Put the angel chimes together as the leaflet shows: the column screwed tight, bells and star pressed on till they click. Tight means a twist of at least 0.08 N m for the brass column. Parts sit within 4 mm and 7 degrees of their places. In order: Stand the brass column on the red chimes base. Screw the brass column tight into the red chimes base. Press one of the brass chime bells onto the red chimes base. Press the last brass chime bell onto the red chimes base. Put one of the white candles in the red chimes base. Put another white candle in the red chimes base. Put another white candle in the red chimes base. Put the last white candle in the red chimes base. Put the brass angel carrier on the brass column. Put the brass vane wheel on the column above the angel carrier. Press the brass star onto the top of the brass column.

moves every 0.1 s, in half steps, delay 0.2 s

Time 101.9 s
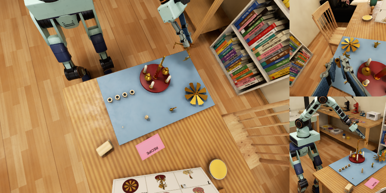C573 R555619348562565455441500419015e451517365

R457416460500506500500
R451424454500506500500
R445438452499506502500
R445466455499506502500
R448492459500506500500
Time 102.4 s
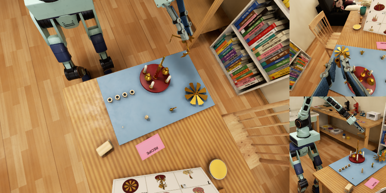C573 R542596337559564452437500422015e431502375

R450522463500506500500
R455542470500506500500
R467548478500506500500
R481538486
R490520494
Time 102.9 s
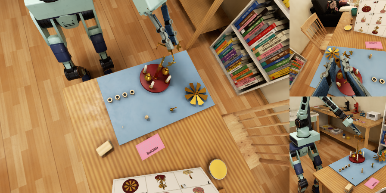C573 R529599327557565449433500426015e424498379

hold
hold
hold
R500500500
R500504500
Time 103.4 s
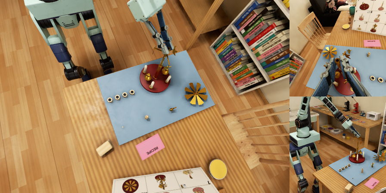C573 R527603326556565448432500426014e424499376

R497510501
R498512499
R500510500
R500510500
R499512502
R500512500
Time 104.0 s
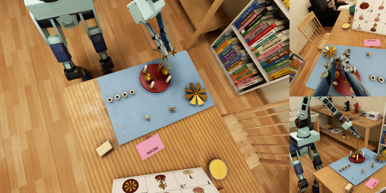C573 R527605326556565448432500426014e425500374

R500510500
hold
hold
hold
R500514500
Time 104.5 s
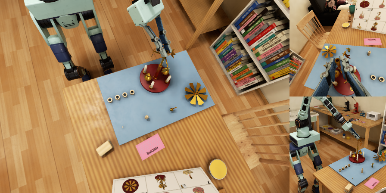C573 R526608326556565448432500426014e426501372

R500528500
R500538500
R499544502
R499546502
R500542500
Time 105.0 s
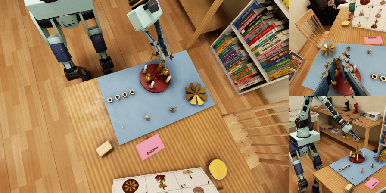C573 R526615326556565448432500427014e429504368

R500532500
R499524502
R500516500
R500510500
R500506500
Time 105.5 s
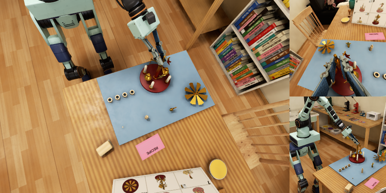C573 R526624326556565448432500426014e434510360

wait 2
R500502500
R500502500500500500515
R500502500500500500514
hold
R500498500
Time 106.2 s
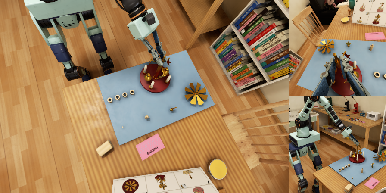C573 R526625326556564448432500426019e434511359

hold
hold
hold
R494486506
R488468512
R481446516
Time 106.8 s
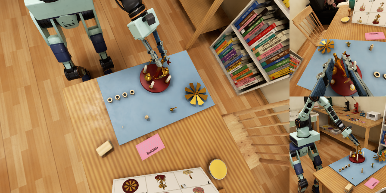C573 R526625326556564448432500426029e434510359

R480432518
R486430515
R502440508500500500503
R525466494
R544494482
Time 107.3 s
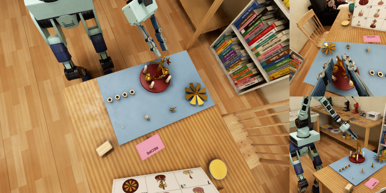C573 R522610330556564448432500426029e425500374

R564520471
R578538468
R582550465499500502500
R581554467
R580558469
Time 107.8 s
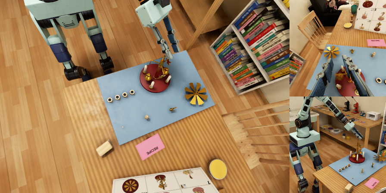C573 R536610325556565448432500426032e433505367

R579560471
R576560471
R575562473
R572566474
R570570473
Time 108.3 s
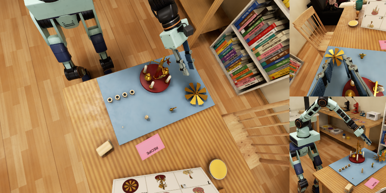C573 R558625316555565448432499427032e452524355

R561568474
R551566475
R536554482
R522540487
R509518494
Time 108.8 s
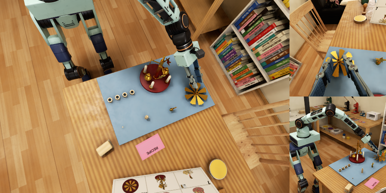C573 R575644309555565448432500427032e467546350

hold
hold
hold
R503502495
R505504491
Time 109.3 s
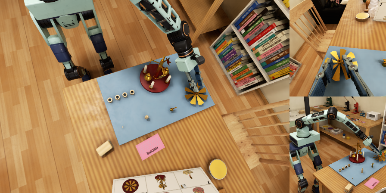C573 R578649307556565448432500427032e469552350

R507508492
R506514494
R509528494
R511536490
R511534490
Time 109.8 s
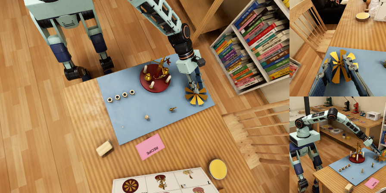C573 R579651305556565448432500427032e470554349

R509522494
R505514499
R503508499
hold
hold
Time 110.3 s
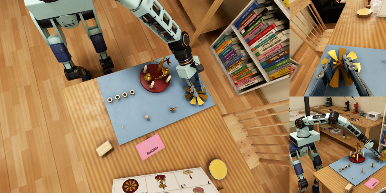C573 R582658303556565448432500427032e473562349

R500500500500500500468
hold
hold
hold
hold
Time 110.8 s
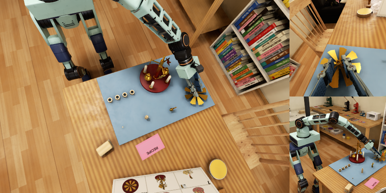C573 R582658303556565448432500427022e473562349

R500500500
hold
hold
R500476500
R500450500
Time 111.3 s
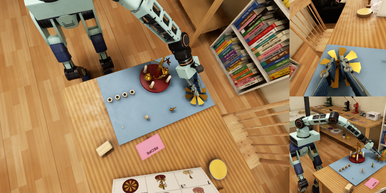C573 R582658303556565448432500427014e473562349

R491438504500496500500
R480436506500494500500
R467430508500492500500
R457420513502492501500
R450418517502492501500
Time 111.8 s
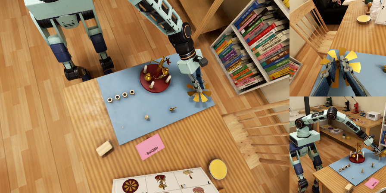C573 R579644304558564450434500424014e469552349

R449420518502492501500
R446424519500492500500
R441424520500492500500
R440428522502492501500
R437432523502492501500
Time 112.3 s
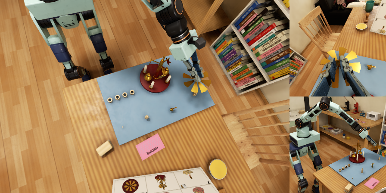C573 R565623310562564455441500419014e453529350

R433438525502492501500
R428444526500492500500
R426458530500492500500
R422472532502492501500
R424490533502492501500
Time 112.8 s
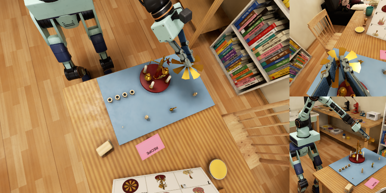C573 R546605317565564460447500415014e434510359

R430506530502492501500
R444514522500494500500
R463514515
R483510508502498501500
hold
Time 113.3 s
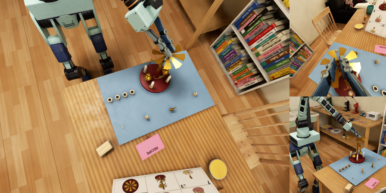C573 R528605325567564464453500412014e417503364

R500500500
hold
hold
R499504502
R497510501
R498512499
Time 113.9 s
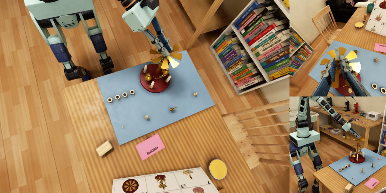C573 R526606325567565465453500412014e416503364

R498512499
R500512500
R500510500
R500510500
R500512500
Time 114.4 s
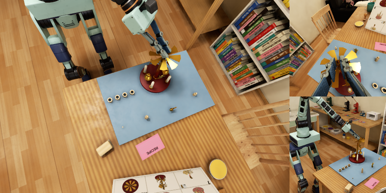C573 R526609325567565465453500412014e416504360

R500512500
R500512500
R500512500
R500512500
R500510500
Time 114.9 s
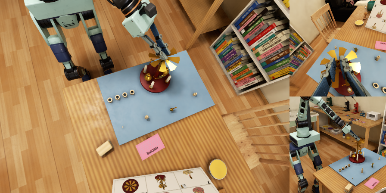C573 R526612325567565465453500412014e416507356

R500510500
R499512502
R499512502
R500512500
R500512500
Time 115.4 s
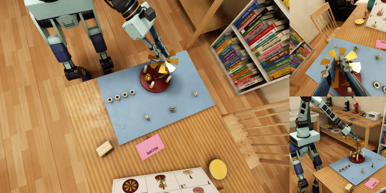C573 R526616325567565465453500412014e417509353

hold
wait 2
R500502500
R500500500500500500515
hold
hold
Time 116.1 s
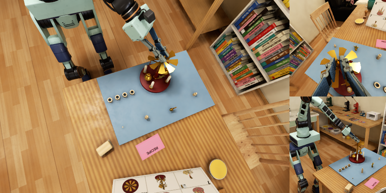C573 R526617325567565465453500412014e417510351

hold
hold
hold
R493484503
R487470506
R486462503500496500500
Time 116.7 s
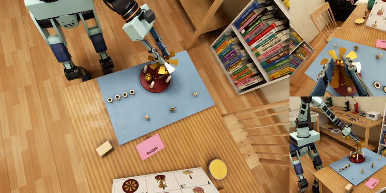C573 R526617325568565465453500412029e417510351

R492462493500492500500
R502468473500488500500
R514476454500486500507
R522496434500486500500
R529512422501484498500
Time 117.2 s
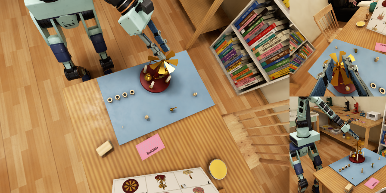C573 R524608324569565468458500409029e412505358

R529528417501484498500
R528542419500486500500
R528554428500486500500
R526564434498486499500
R523572439498486499500
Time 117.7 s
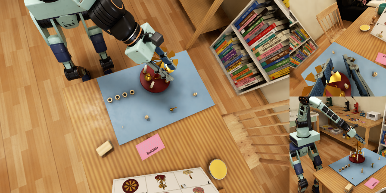C573 R531612303573565479472500404036e414516343

R522576448500486500500
R524582456500486500500
R521586461498488499500
R519582469499490497500
R518580474499490497500
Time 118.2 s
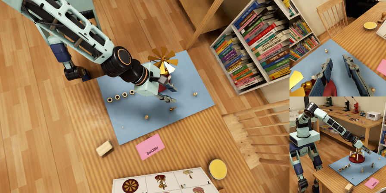C573 R538632287575565490486500401036e421538326

R515564483500492500500
R510542492500494500500
R505520496e501526491
Re494512494
hold
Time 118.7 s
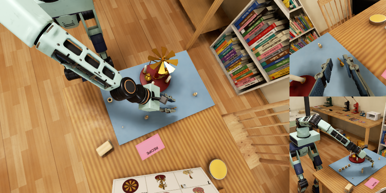C573 R542650281576565497495501400036e425557319

hold
R500502496
R501504494
R505510496
R505514499
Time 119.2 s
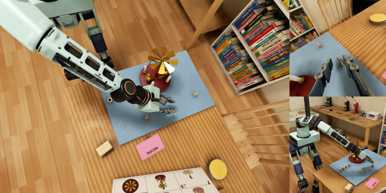C573 R542651280576565497495501400036e425559318

R510526499
R514534499
R516534500
R512524500
R507514500
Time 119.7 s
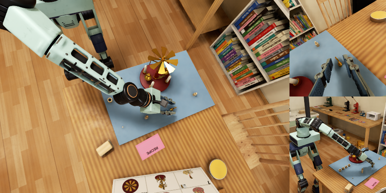C573 R544657279576565497495501400036e428564317

R504508500
hold
hold
R499500502500500500464
hold
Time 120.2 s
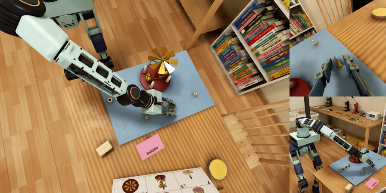C573 R546660279576565497495501400036e430568317

hold
hold
hold
R500500500
hold
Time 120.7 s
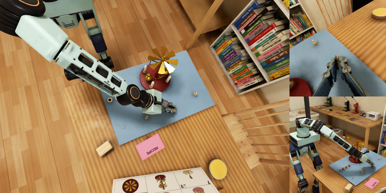C573 R546660279576565497495501400004e429567317

hold
hold
hold
R500480500
R500458500
R497436505500504500500
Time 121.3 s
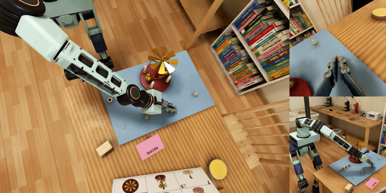C573 R546660279576565496495500400003e429567317

R494426513499506502500
R490414524499508502500
R486408531500510500500
R481408540500508500500
R479410546502508501500
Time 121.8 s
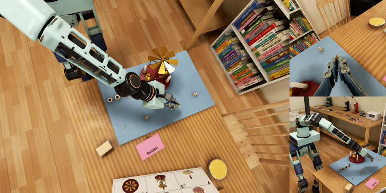C573 R545643283576565493491500400003e427551321

R479416550502508501500
R477420554500508500500
R473422561500508500500
R471426567502510501500
R471436571503510499500
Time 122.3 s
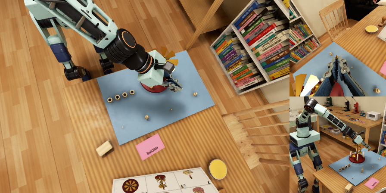C573 R539619296575565486482500402003e420526334

R467448574500508500500
R466462575500508500500
R468478572500508500500
R475494557502506501500
R482500538
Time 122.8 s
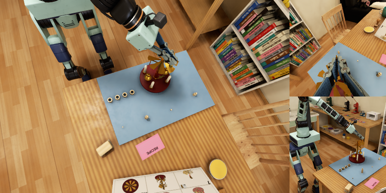C573 R530604316573565479473500404003e412508353

R493502519
R499500506500500500500
hold
hold
R500502500
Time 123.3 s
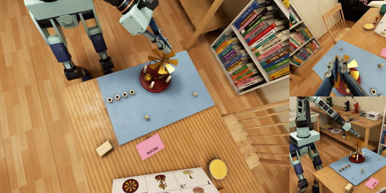C573 R526603325572565477470500405003e408504358

R501506498
R501508498
R500510500
R499512502
R500512500e502508489
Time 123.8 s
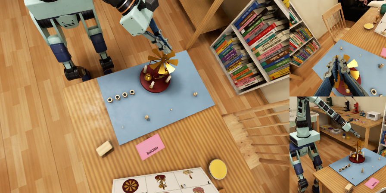C573 R526604325572565477470500405003e409505357

R500512500e502506489
R500512500e502506489
R500510500e500508488
R500508500e499506490
R500506500e501504494
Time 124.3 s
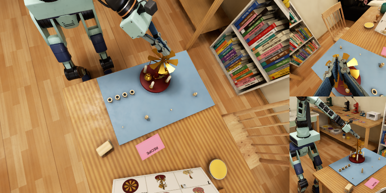C573 R526607325572565477470500405003e409507354

Re502502497
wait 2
R500502500
hold
R500500500
hold
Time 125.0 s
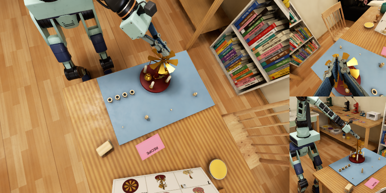C573 R526608325572565477470500405003e409507353

hold
hold
hold
R500498500
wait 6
R500498500501500498524
hold
hold
hold
hold
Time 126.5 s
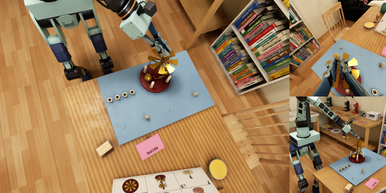C573 R526608325573565477470500405014e408508353

hold
hold
hold
R493486503
R485470505
R469466509
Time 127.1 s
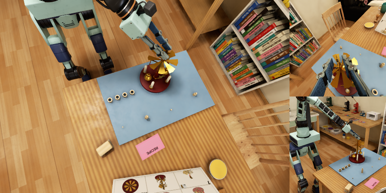C573 R526608325573565477470500405030e408508353

R458472512500500500530
R447470514
R436468520
R434466521
R439470519501500498500
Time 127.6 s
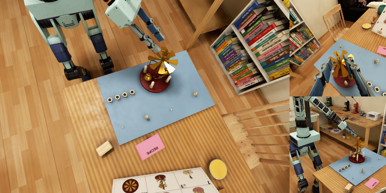C573 R514599329573565477469500405045e399502363

R447474517
R457480513
R473488509
R491494504
hold
